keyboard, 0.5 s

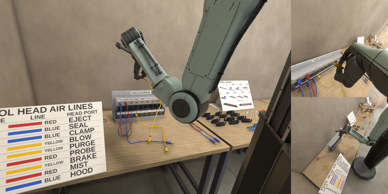R -16 147 744, -11 95 29, 67 -15 73, 0, tips 23 42 128, 25 69 131, 8 54 76, -13 52 68. Base. Camera 491, 2 32 95, 100 -6 0

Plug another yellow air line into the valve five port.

> d13 f92 w61 k10 e4 j6
